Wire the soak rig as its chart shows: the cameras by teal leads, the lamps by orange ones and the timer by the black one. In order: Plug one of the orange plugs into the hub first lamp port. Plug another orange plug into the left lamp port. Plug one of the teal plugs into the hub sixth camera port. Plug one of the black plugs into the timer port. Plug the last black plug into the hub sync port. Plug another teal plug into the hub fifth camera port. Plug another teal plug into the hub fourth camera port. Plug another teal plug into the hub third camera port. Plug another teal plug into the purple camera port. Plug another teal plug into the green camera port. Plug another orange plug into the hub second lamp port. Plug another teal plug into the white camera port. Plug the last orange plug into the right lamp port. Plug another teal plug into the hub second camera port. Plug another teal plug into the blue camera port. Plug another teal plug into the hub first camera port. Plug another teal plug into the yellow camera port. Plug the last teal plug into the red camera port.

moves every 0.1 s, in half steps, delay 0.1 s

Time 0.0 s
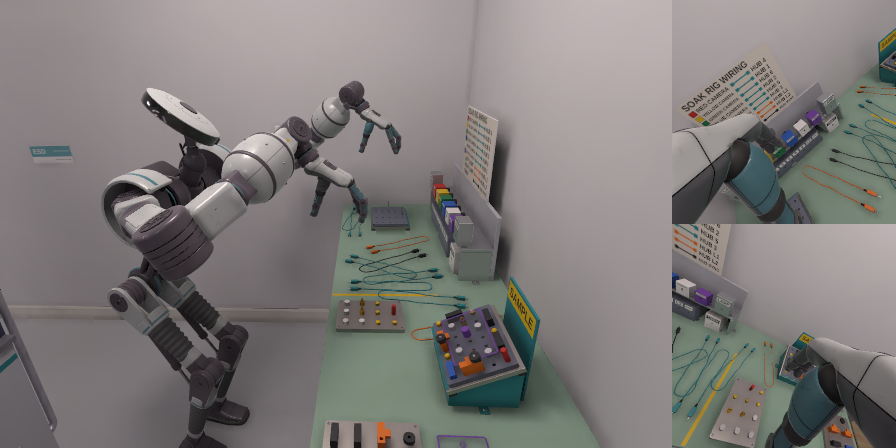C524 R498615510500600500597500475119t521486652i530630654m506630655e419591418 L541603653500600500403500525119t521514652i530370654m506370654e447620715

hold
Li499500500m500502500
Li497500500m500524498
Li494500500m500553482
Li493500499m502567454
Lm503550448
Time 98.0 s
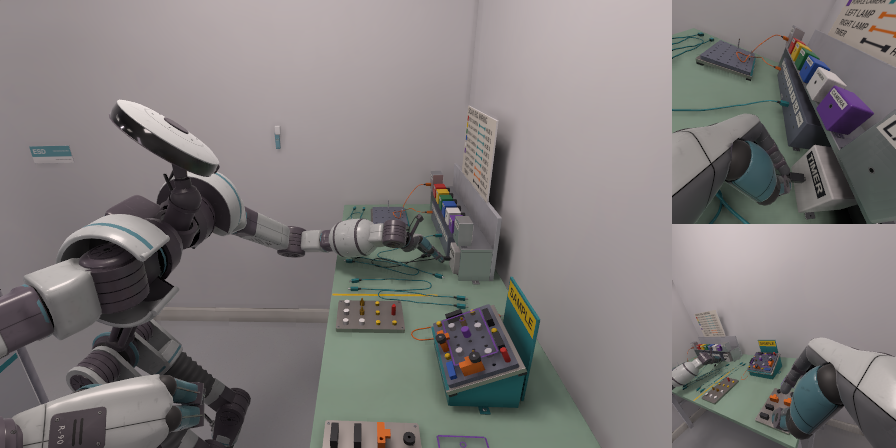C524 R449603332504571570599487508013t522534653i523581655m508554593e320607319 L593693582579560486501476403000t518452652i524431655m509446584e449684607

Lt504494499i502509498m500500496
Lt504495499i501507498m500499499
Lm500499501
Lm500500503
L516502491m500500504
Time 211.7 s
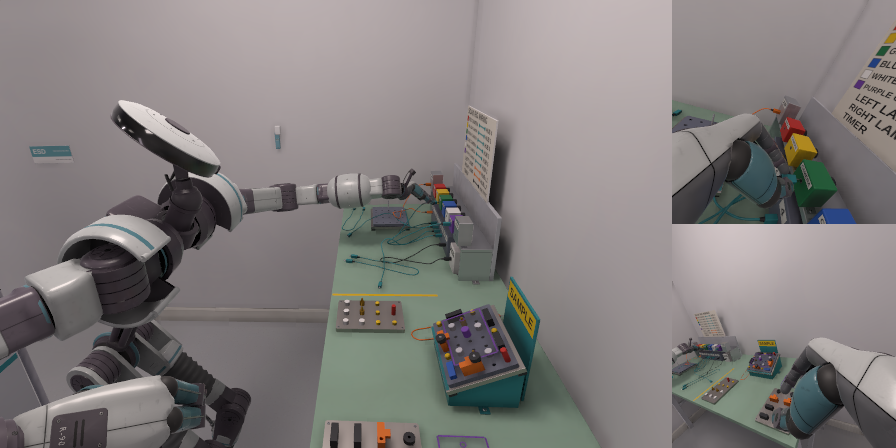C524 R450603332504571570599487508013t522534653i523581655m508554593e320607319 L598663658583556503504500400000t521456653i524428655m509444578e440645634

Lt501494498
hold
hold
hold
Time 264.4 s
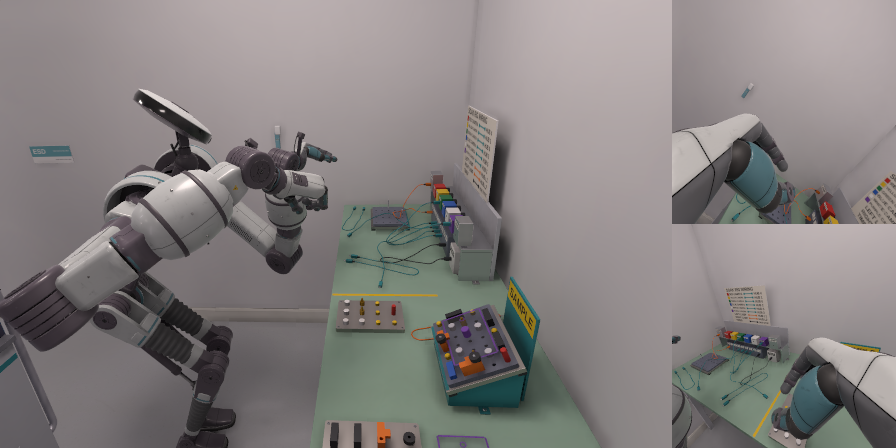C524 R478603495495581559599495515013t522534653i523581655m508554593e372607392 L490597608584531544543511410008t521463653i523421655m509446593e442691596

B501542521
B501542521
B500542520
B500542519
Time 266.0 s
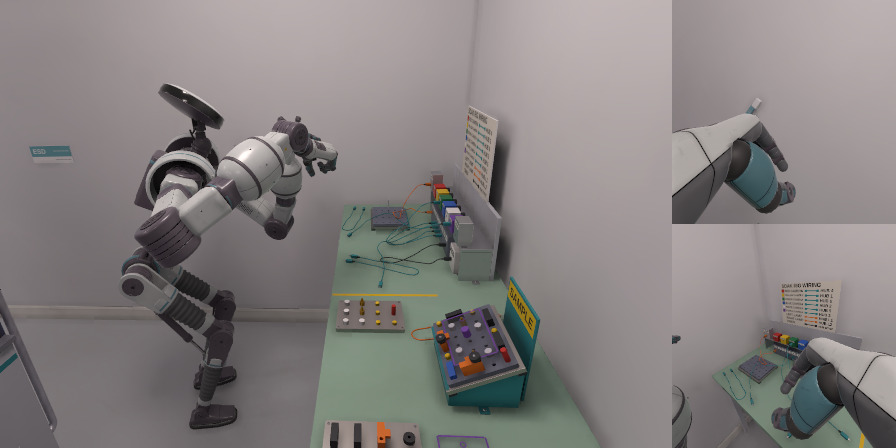C524 R481603582484581557594495534013t522534653i523581655m508554593e397607460 L471597695574531559559511420008t521463653i523421655m509446593e426691673

B501512506
B500509504
B500505503
hold
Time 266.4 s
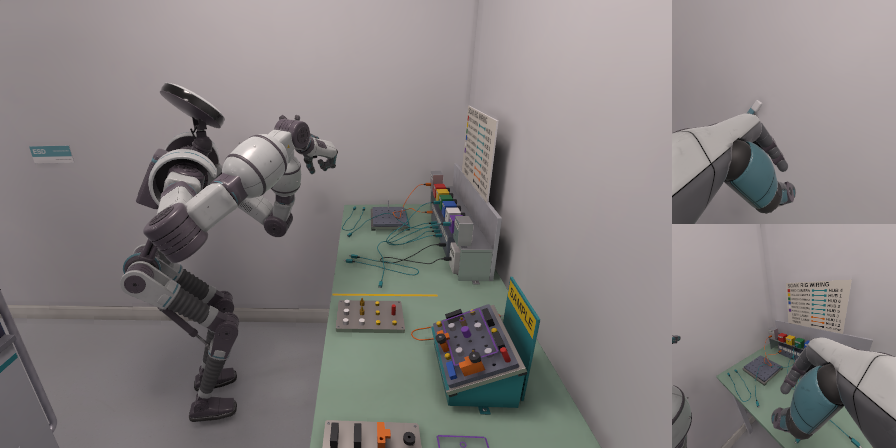C524 R481603590483581556593495536013t522534653i523581655m508554593e399607466 L469597702573531561560511421008t521463653i523421655m509446593e424691680

hold
hold
hold
hold
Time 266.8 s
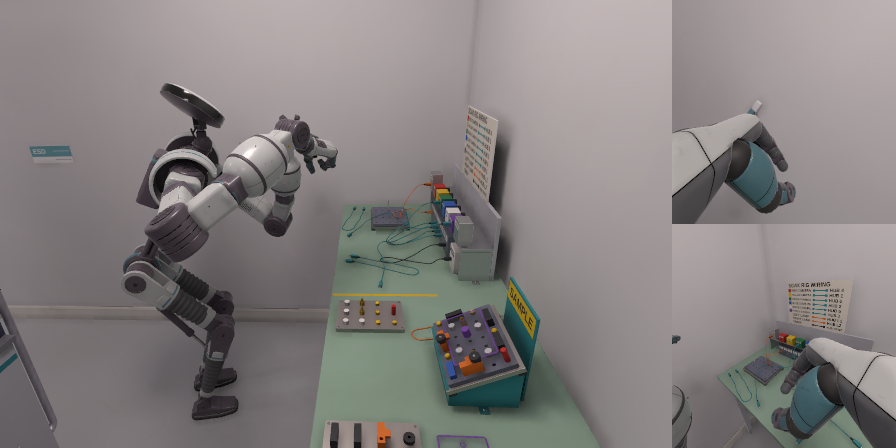C524 R481603590483581557593495536013t522534653i523581655m508554593e399607467 L468597703573531561561511421008t521463653i523421655m509446593e423691680

R518500487502508499500
R541504471504518499500
R567512452507526496500
R580524443509530495500
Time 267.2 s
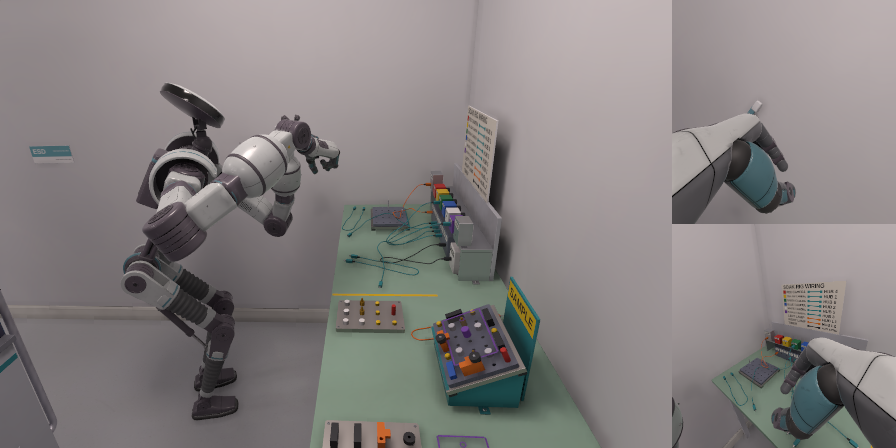C524 R485603588486580558595494531013t522534653i523581655m508554593e398606466 L468597703573531561561511421008t521463653i523421655m509446593e423691680

R586534437508530493500
R586544440508530493500
R584550442506528492500
R583556443506526492500
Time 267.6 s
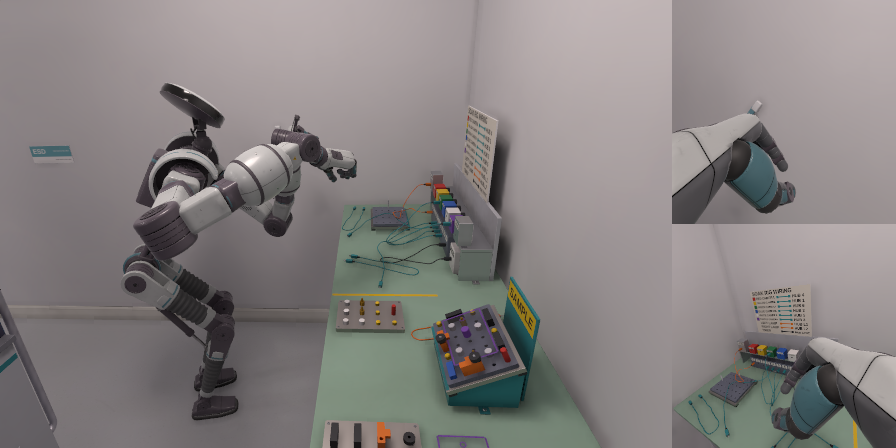C524 R502609577501577564599490511013t522534653i523581655m508554593e393605465 L468597703573531561561511421008t521463653i523421655m509446593e423691680

R580560446505524493500
R579564444505524493500
R577564445505524493500
R577566445503526495500
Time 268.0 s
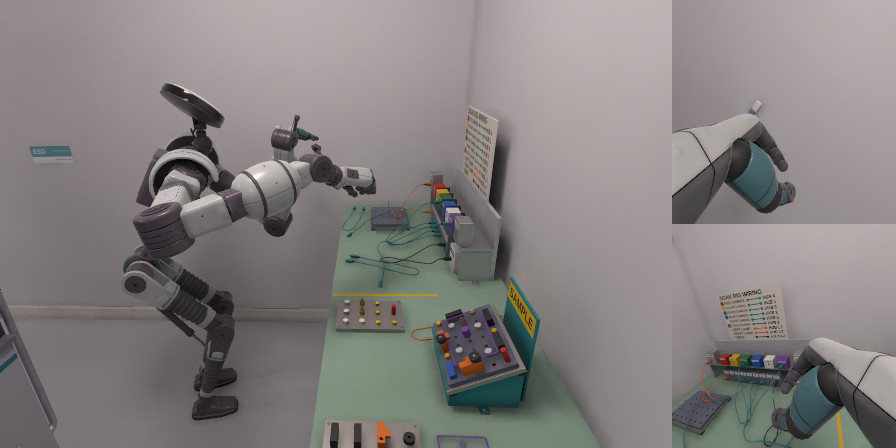C524 R520621566515574566599485494013t522534653i523581655m508554593e393605465 L468597703573531561561511421008t521463653i523421655m509446593e423691680

R576566447505526496500
R576566447505526496500
R576566444504528499500
R576566444504528499500
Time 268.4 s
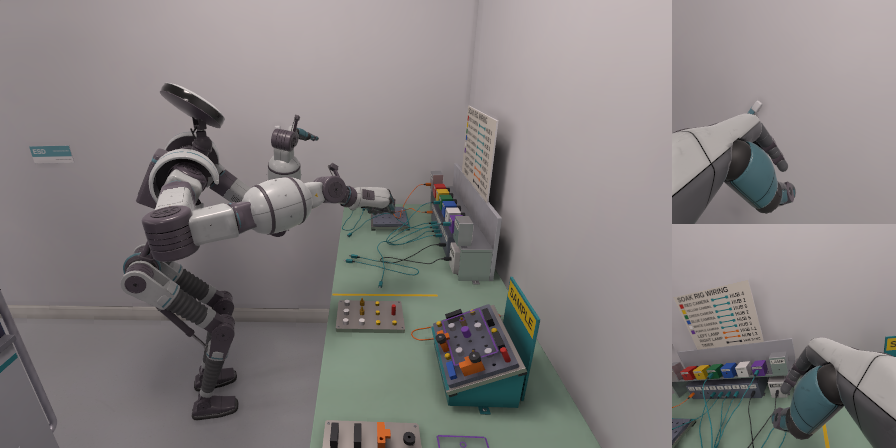C524 R536633555528571565596483477013t522534653i523581655m508554593e397607466 L468597703573531561561511421008t521463653i523421655m509446593e423691680

R576564444504530499500
R576564444506532500500
R577564443506532500500
R577562443506534500500
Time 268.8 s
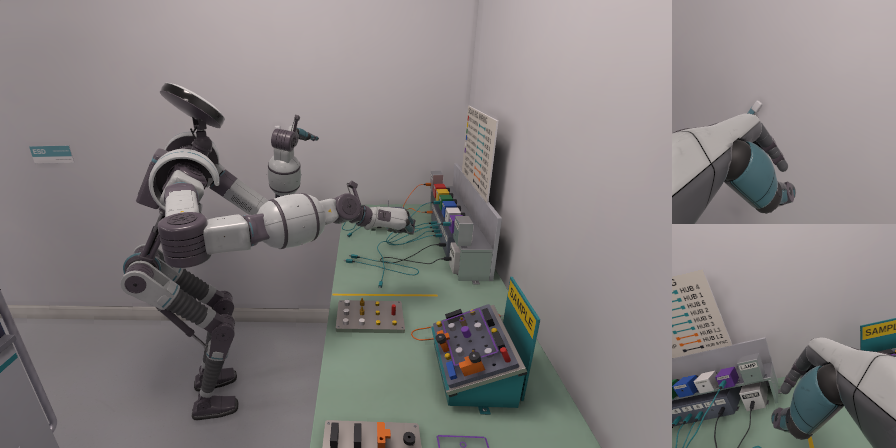C524 R552646544540569561590485458013t522534653i523581655m508554593e404613468 L468597703573531561561511421008t521463653i523421655m509446593e423691680

R576562441507534502500e548538521
R576560441507536502500e551536524
R576558441507536502500e555542529
R576562444508538501500
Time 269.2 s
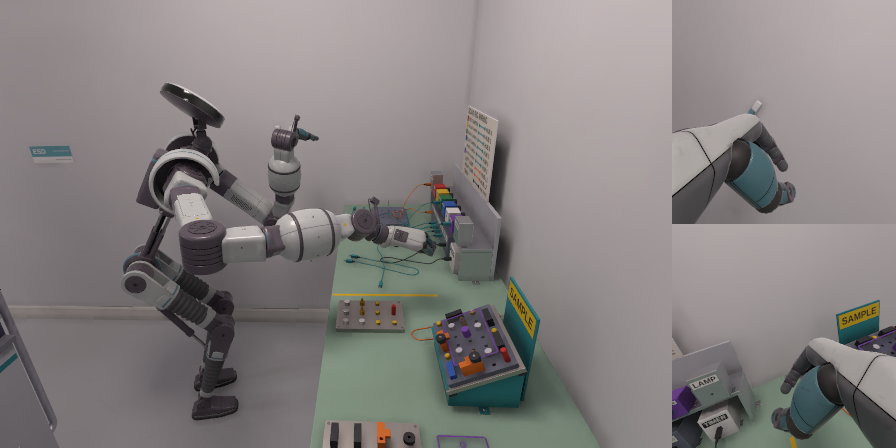C524 R566657533550567556580489441013t522534653i523581655m508554593e413621472 L468597703573531561561511421008t521463653i523421655m509446593e423691680

R577562443508538501500
R576562444508538501500
R575562442508538501500
R573564444510538499500
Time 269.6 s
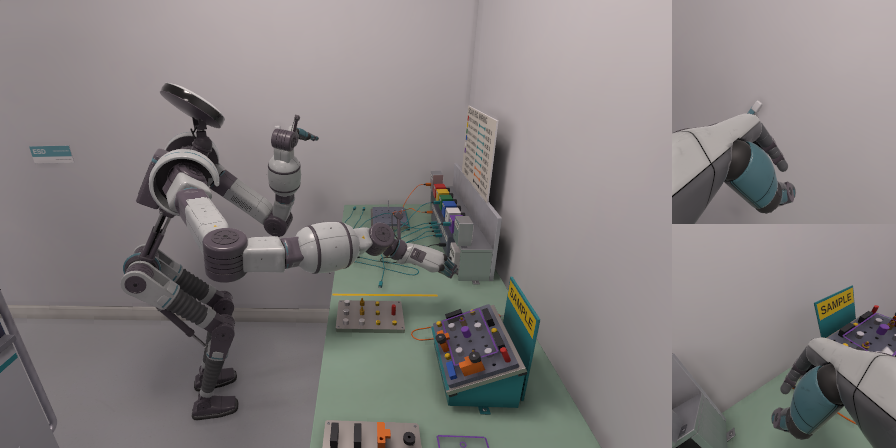C524 R584671520563564545561495421013t522534653i523581655m508554593e424631480 L468597703573531561561511421008t521463653i523421655m509446593e424691680

R573566444510538499500e567552561
R571566448510538499500
R562558456506532498500
R549548465505526496500
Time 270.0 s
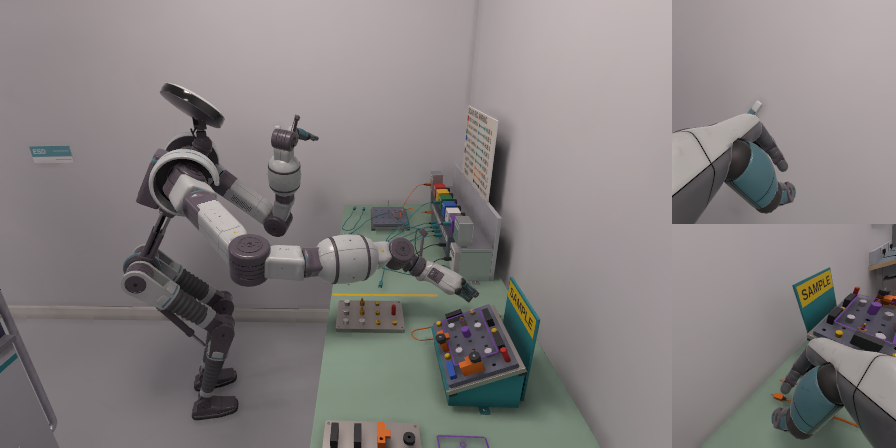C524 R599684508572561533540502409013t522534653i523581655m508554593e437641492 L468597703573531561561511421008t521463653i523421655m509446593e424691680

R531534475503518497500
R521524484502512499500
R510512494500508500500
R504504499
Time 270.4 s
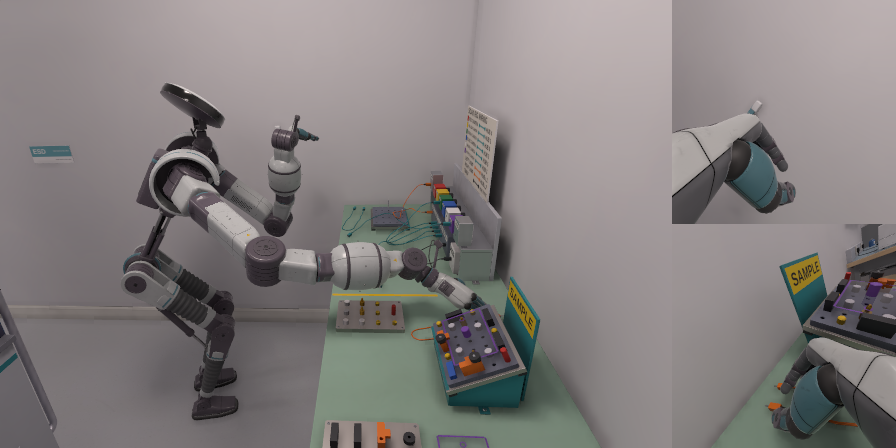C524 R607691502576560526529504404013t522534653i523581655m508554593e444647501 L468597703573531561561511421008t521463653i523421655m509446593e424691680

hold
hold
hold
R516510500500506500500
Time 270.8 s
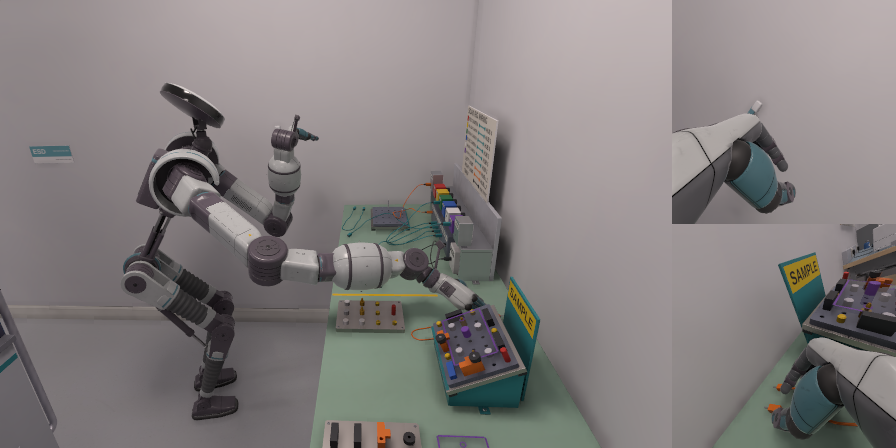C524 R607692502577560524527504404013t522534653i523581655m508554593e445648502 L468597703573531561561511421008t521463653i523421655m509446593e423691680

R531518502500510500500
R538528504499512498500
R534528502499512498500
R523530501
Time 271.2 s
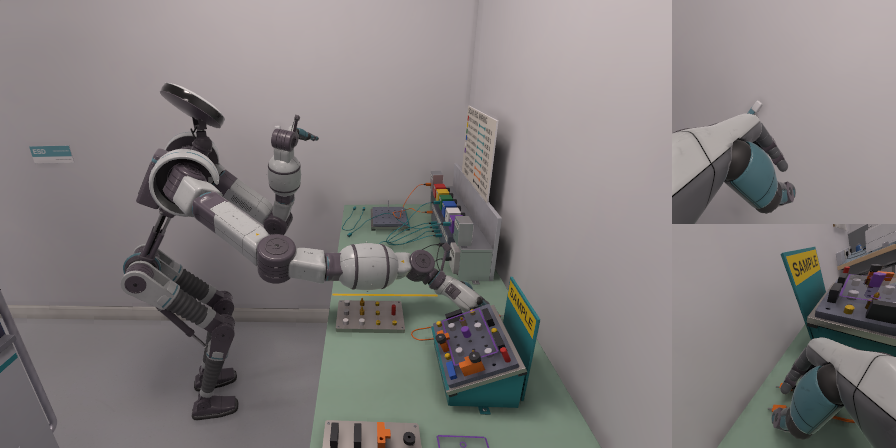C524 R613696502578560519521504402013t522534653i523581655m508554593e450650509 L468597703573531561561511421008t521463653i523421655m509446593e423691680

R513528502e519506528
R504528499499502498500e512504516
R502524499
R500516500
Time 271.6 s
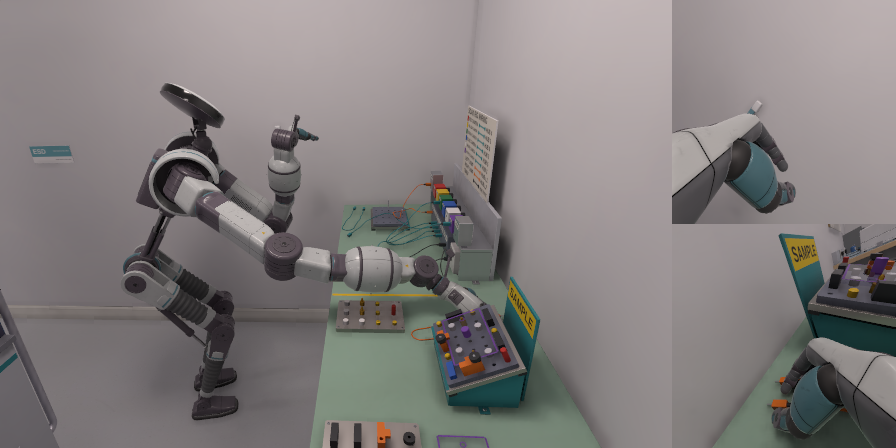C524 R615701502579559517519504402013t522534653i523581655m508554593e454652515 L468597703573531561561511421008t521463653i523421655m509446593e423691680

R500512503
hold
Rt498500500i499500500
Ri498500500
R501510502t498504500i499498500
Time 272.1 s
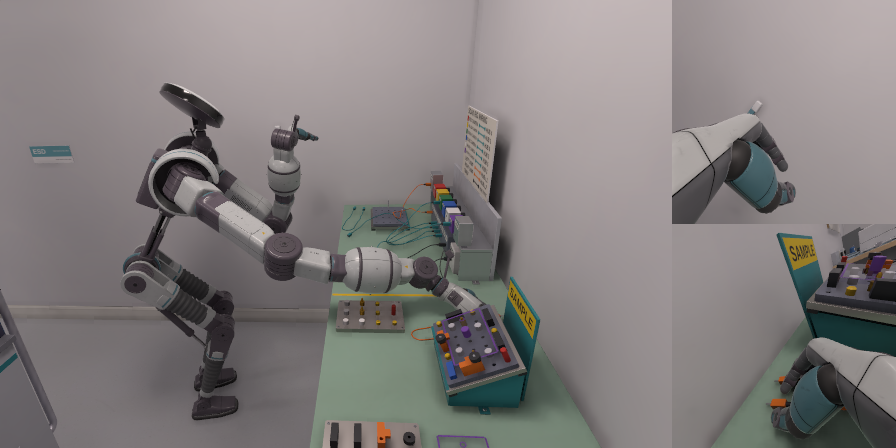C524 R615701502579558517518503402013t523535653i524581655m508554593e454652516 L468597703573531561561511421008t521463653i523421655m509446593e423691680

R501506504t499505500i500496500
R501506507
Rt499505500i500495500
R501506502501500502500t499505500i500496500
Ri500495500
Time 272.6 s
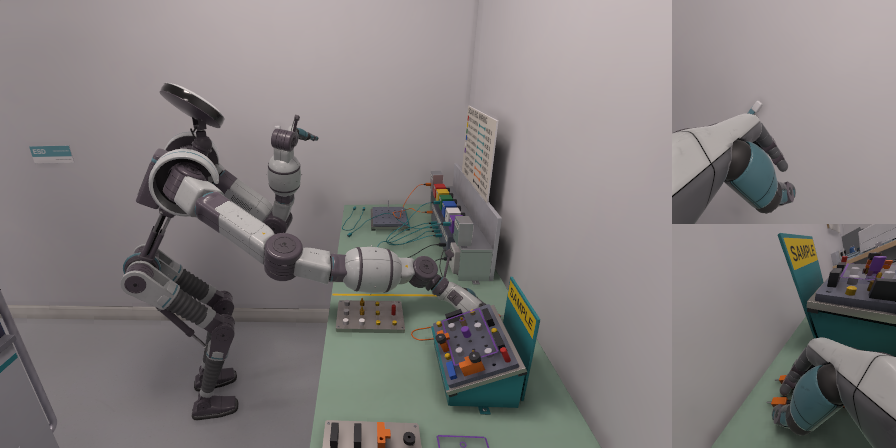C524 R615701502579559517518503402006t523539653i524578655m508554593e454652516 L468597703573531561561511421008t521463653i523421655m509446593e423691680

Rt498505500i500495500
Rt498505500i500495500
Rt498501500i500499500
R501506502t499506498i501494498m500500499
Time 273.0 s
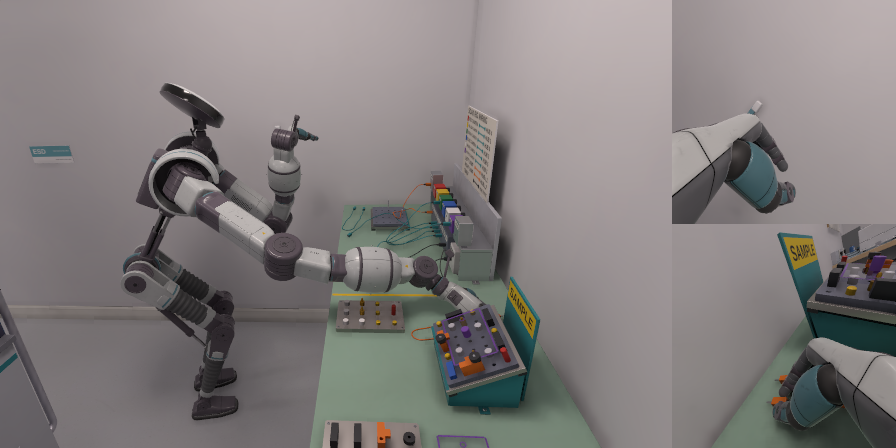C524 R615701502579559517518504402001t523543654i524574656m508554593e454652516 L468597703573531561561511421008t521463653i523421655m509446593e423691680

Rt500511496i502489496m500499496
Rt500515495i502486495
Rm500500496
Rt499515495i502486495m500500496
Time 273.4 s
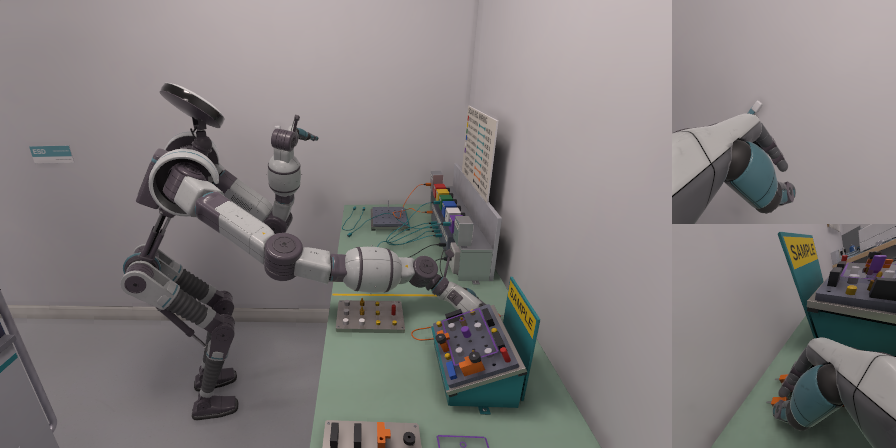C524 R615701503579559517518504402000t523544654i524572655m508554590e454652516 L468597703573531561561511421008t521463653i523421655m509446593e423691680

Rm500500496
R500502500m500500496
R500492500
R498476501m500500496
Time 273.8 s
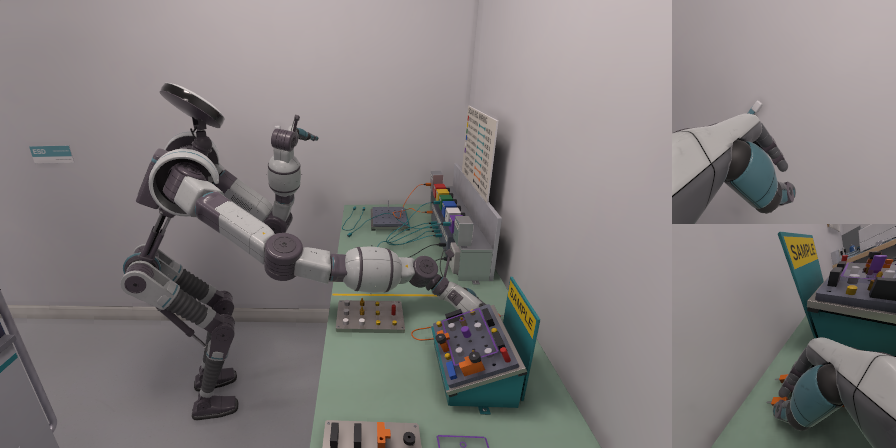C524 R615701503579559517518504402000t523545653i524572655m509554585e454652516 L468597703573531561561511421008t521463653i523421655m509446593e423691680

R493452504500498500500t500512496i502488496m500500496
R482434510502494499500t501508498i501492498
R463420519502488499500t501507498i501493498m500501497
R447416531504482499500t501509498i501491498e440462417
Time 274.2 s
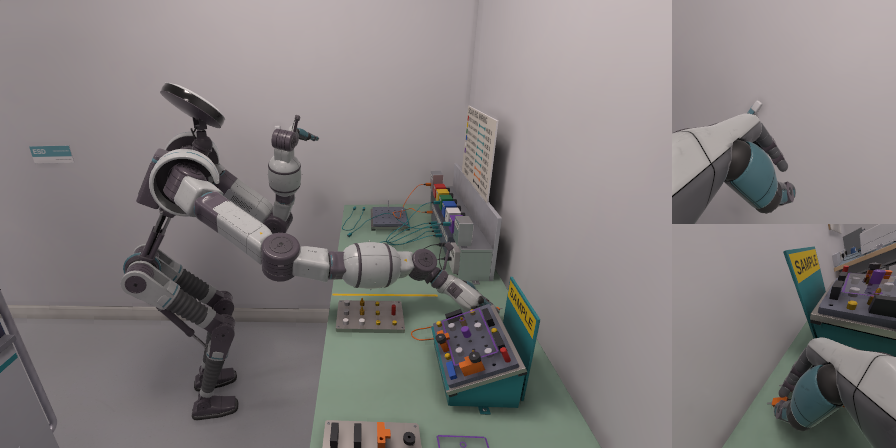C524 R614693504579559518520504402000t522545653i524573655m509554581e452650511 L468597703573531561561511421008t521463653i523421655m509446593e423691680

R432420538506478498500t502510497i502490497m500502498e428456409
R425430545506476498500t502512496i502488496m500501499e425456414
R420444554506474498500t502513496i502487496e427458423
R418450559507474499500t502514495i502486495
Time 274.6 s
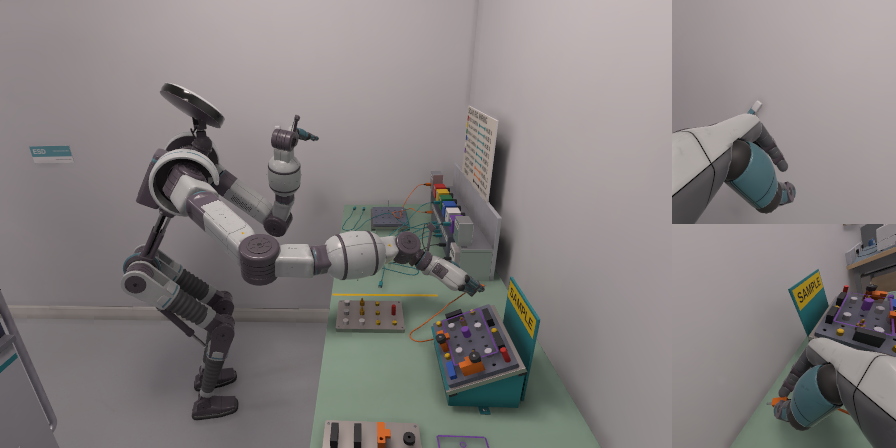C524 R601677511577557529532506405000t522545653i524573655m509556578e439642494 L468597703573531561561511421008t521463653i523421655m509446593e423691680

R417458563507474499500
R416460566507474499500
R418466570507474499500
R420470573507476499500
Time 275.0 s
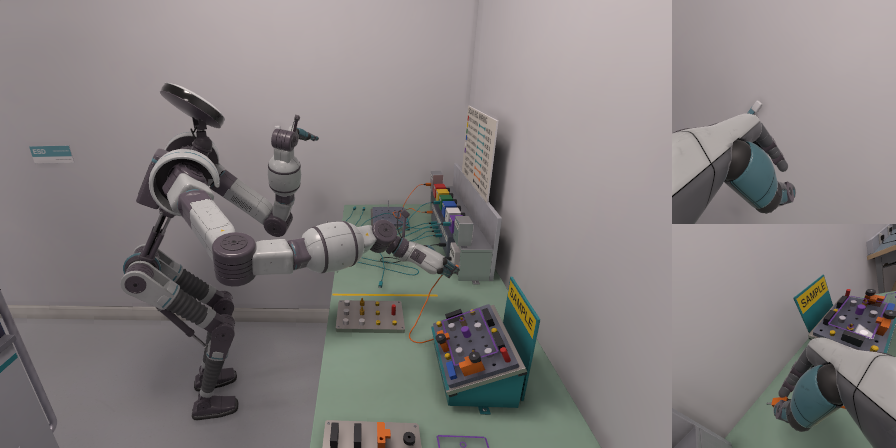C524 R584668524572554544547509412000t522545653i524572655m509556578e426634481 L468597703573531561561511421008t521463653i523421655m509446593e424691680

R423474579507478499500
R424476583506480500500
R429480589504484499500e474468483
R436482594504486499500e486476491
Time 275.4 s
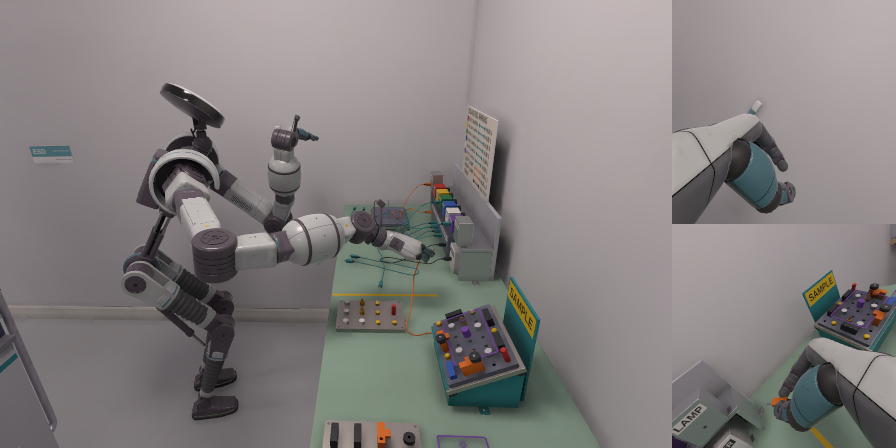C524 R567662539566551555559511420000t522545653i524572655m509556578e416627475 L468597703573531561561511421008t521463653i523421655m509446593e424691680

R444486600e500498500
R451488605
R465494611500502500500
R480494616498510501500
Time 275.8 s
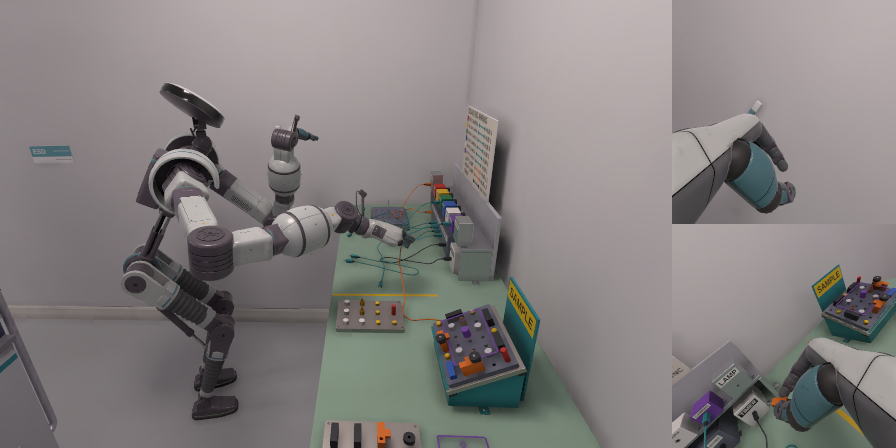C524 R555658559563550560563512423000t522545653i524572655m509556578e416626474 L468597703573531561561511421008t521463653i523421655m509446593e423691680

R496500623496518501500e591572567
R511502624496524501500e609578591
R526508624493528501500e622584617
R538514619491532502500e624580638
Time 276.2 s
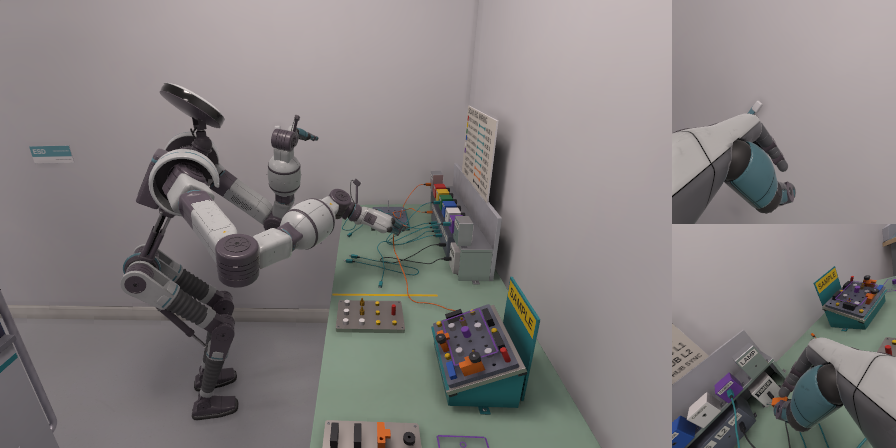C524 R553658581569551551554511417000t522545653i524572655m509556578e431639487 L468597703573531561561511421008t521463653i523421655m509446593e424691680

R549520614491536502500e622570657
R557524607493538504500e613556667
R563534602493540504500t503514496e600542674
R569540594490538504500e585530673
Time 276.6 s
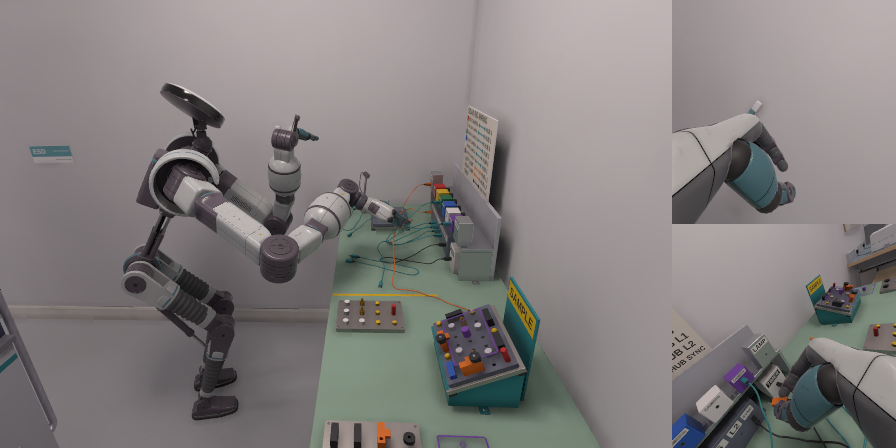C524 R562661603577555532534507406000t522545653i524572655m509556578e454653516 L468597703573531561561511421008t521463653i523421655m509446593e424691680

R574548584490536504500e570520667
R579556572493534504500e556514661
R580564558494530502500e540508646
R578572546495524504500e528506632
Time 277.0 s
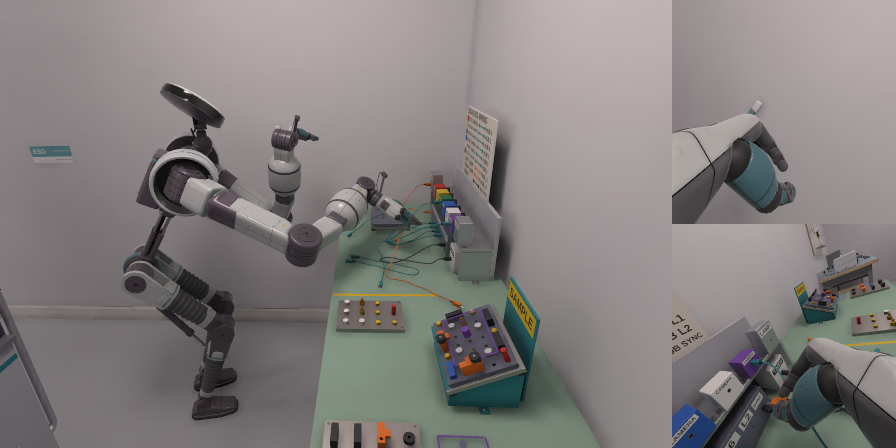C524 R576671619581558509509502400000t523545653i524572655m509556578e468657549 L468597703573531561561511421008t521463653i523421655m509446593e423691680

R565566528497516503500e516504603
R550558515498510501500e508506573
R534542505e503504543
R521530503499502498500
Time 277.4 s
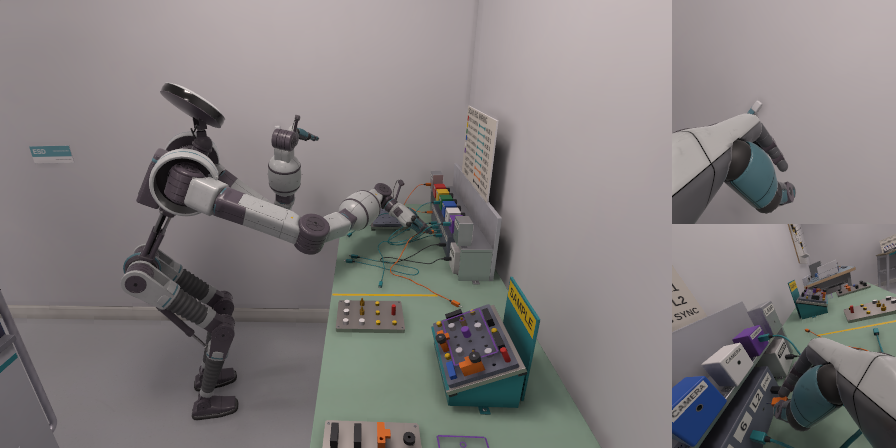C524 R590684625580560497497500400000t523545653i524572655m509556578e472658570 L468597703573531561561511421008t521463653i523421655m509446593e423691680

R511514501
Rt503512496i502488496
R500502500t502508498i501493498
Rt502506498i501494498
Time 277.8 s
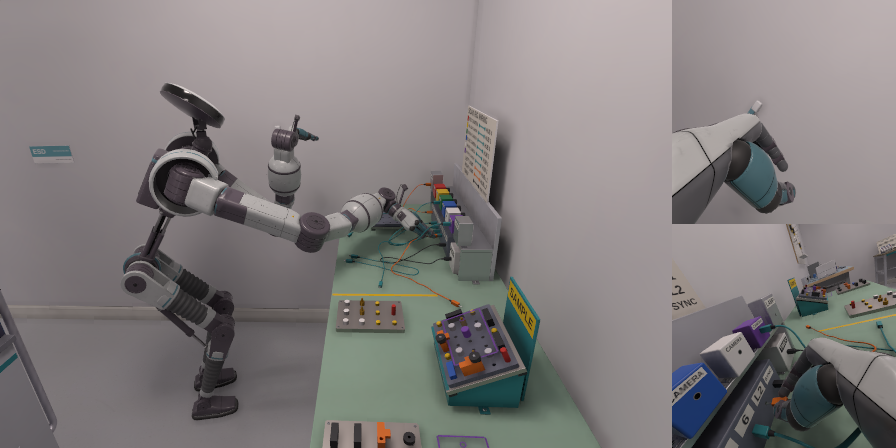C524 R593688625580560496496499400000t523545653i524572655m509556578e472659574 L468597703573531561561511421008t521463653i523421655m509446593e423691680

Rm500500501
R502502499502502499500
R504508499500504497500
R506512498500504497500
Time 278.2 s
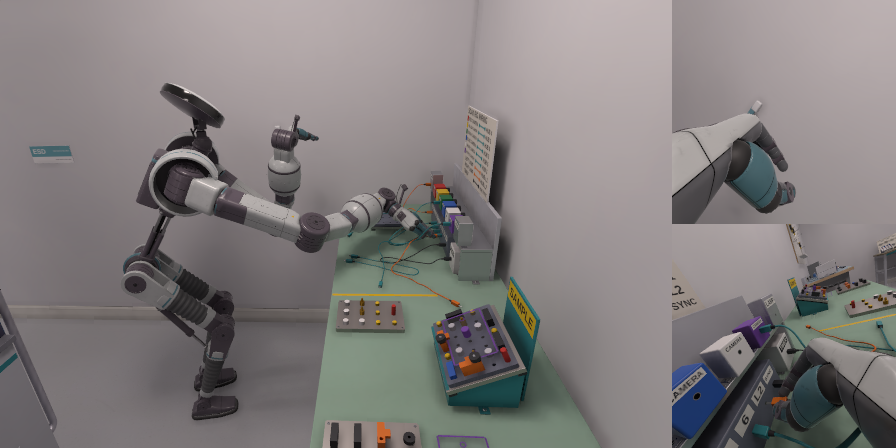C524 R593688625580560496495500400000t523544653i524573655m509556579e472659574 L468597703573531561561511421008t521463653i523421655m509446593e423691680

R507512499499504496500
R507508496499504496500
R506506498500504497500
R504504499
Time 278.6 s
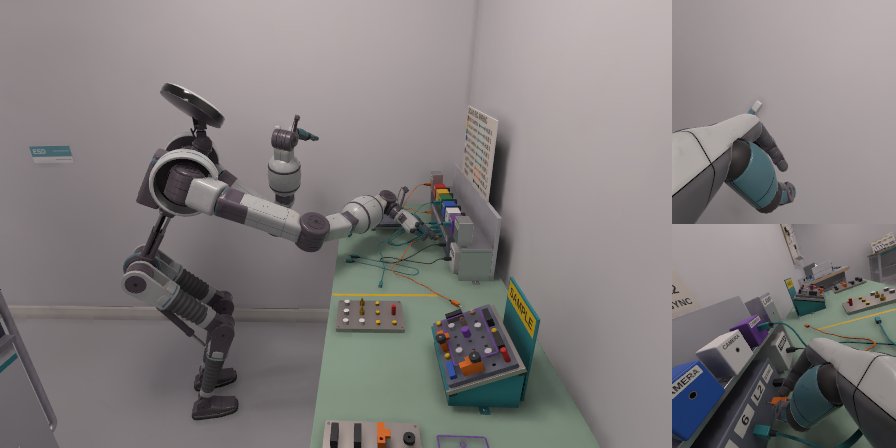C524 R594690625582557494493500400000t523544653i524573655m509556579e472660577 L468597703573531561561511421008t521463653i523421655m509446593e423691680

hold
hold
hold
R502502496
R503504495
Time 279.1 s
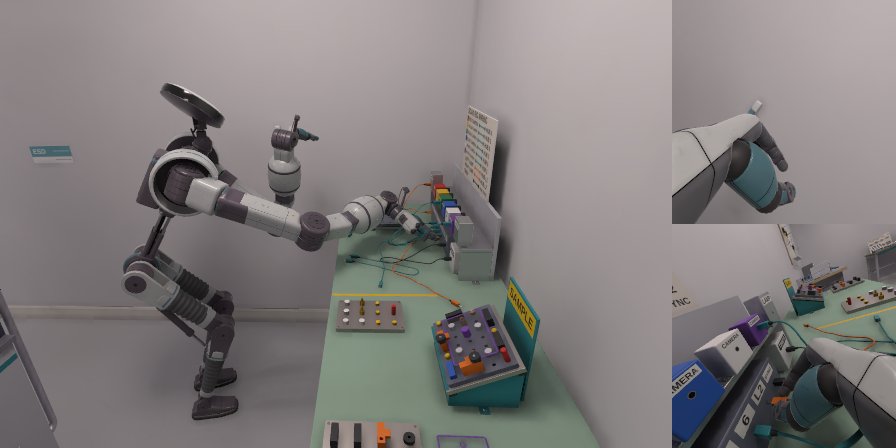C524 R595691625582557493491500400000t523544653i524573655m509556579e472660578 L468597703573531561561511421008t521463653i523421655m509446593e423691680

R506506495500500503500
R507506496
R506506498
R505504496
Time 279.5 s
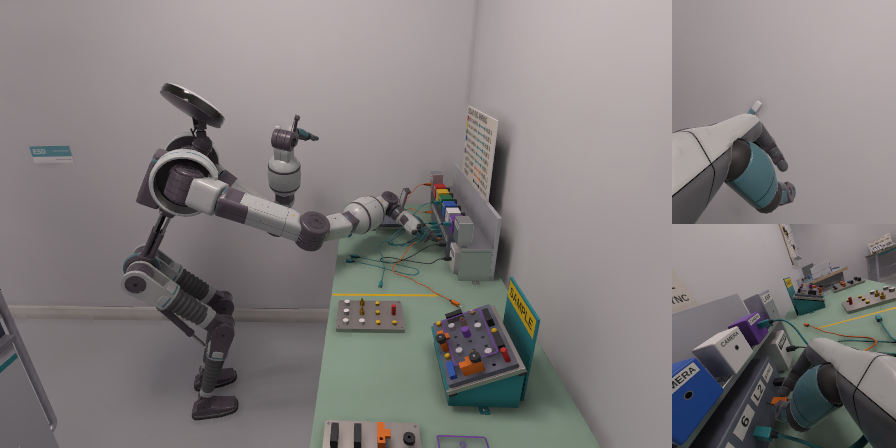C524 R596692624581558493491500400000t523544653i524573655m509556579e472659578 L468597703573531561561511421008t521463653i523421655m509446593e423691680

R506502498
hold
hold
hold
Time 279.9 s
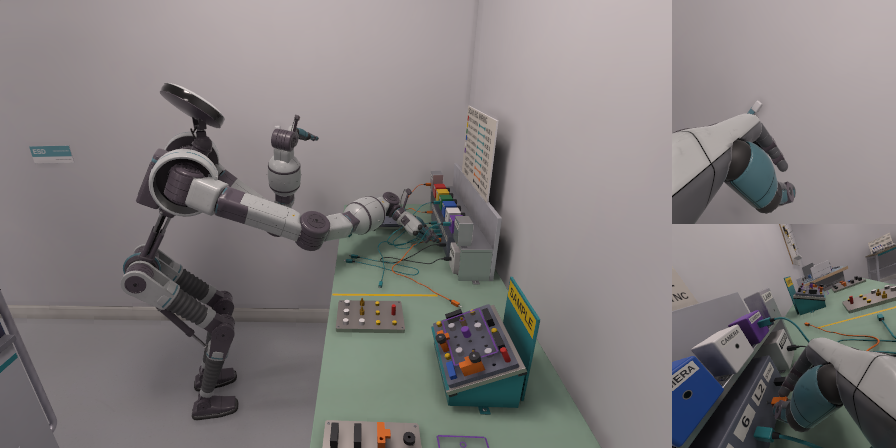C524 R597692623581558493492500400000t523544653i524573655m509556579e472659579 L468597703573531561561511421008t521463653i523421655m509446593e423691680

hold
R506500500
R508500501
R510502502t501508499i501492498
R511504501t501509498i501490497
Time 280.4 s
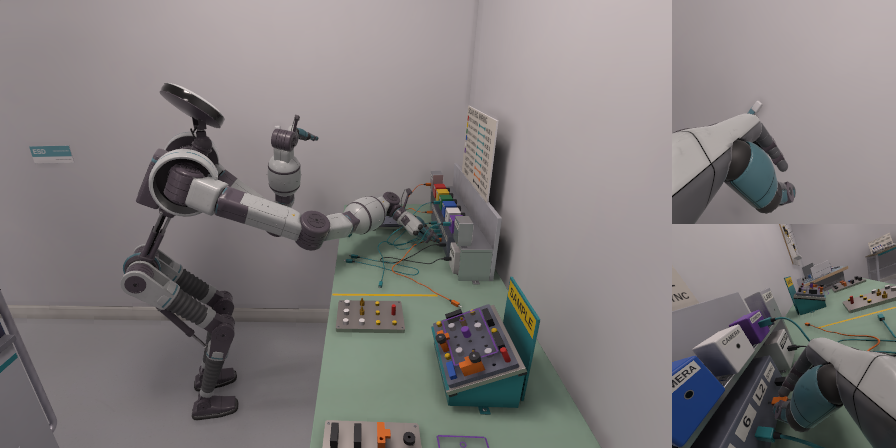C524 R597692623581558493491500400000t523544653i524573655m509556579e472659580 L468597703573531561561511421008t521463653i523421655m509446593e423691680

Rt502511497i502489496
Rt501506498i501492498m500500499
R501500502
Rt501508498i501491498
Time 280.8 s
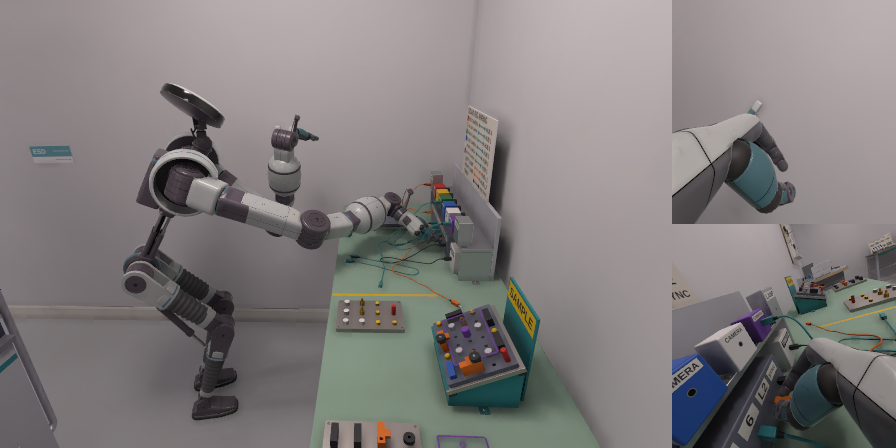C524 R598692623581558493491500400000t523545653i524573655m509556579e472659581 L468597703573531561561511421008t521463653i523421655m509446593e423691680

Rt501506498i501492498
Rt501508498i501491497
R504500502t502511497i502488496
R507500502t502513496i502486495
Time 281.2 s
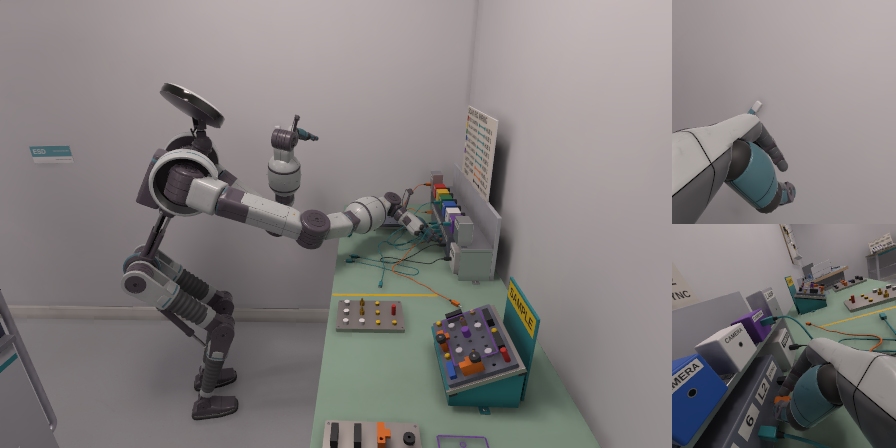C524 R598692623581558493491500400000t523544653i524573655m509556578e472659581 L468597703573531561561511421008t521463653i523421655m509446593e423691680

R510500502t502515495i502485495
R511502501t503517495i503483494
R510502502t503517494
Ri503482494
